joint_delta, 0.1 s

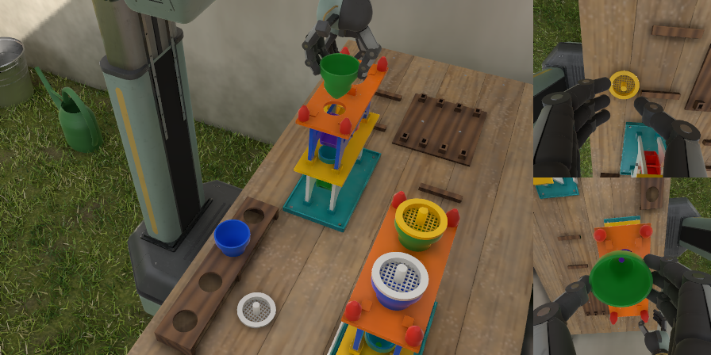R joints 130 27 -113 121 -68 28 3, 432 -104 385, 0 -1 -100, -100 1 0, 67, tips 0 -44 145, 23 34 147, 0 41 147, -23 33 147. L joints 97 56 -125 135 -66 -17 -16, 330 258 145, -1 0 -100, 100 0 -1, 29, tips 0 24 145, 23 -22 147, 0 -22 147, -23 -22 146. Torso joints 772. Base. Camera 679 -890 943, -31 62 -72, 90 44 -1

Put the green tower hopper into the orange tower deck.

R486422532454511513547485t500536491i500479495m500480497r500478495 L500500500500501499499499t500500500i500500500m500500500r500500500 B500500500
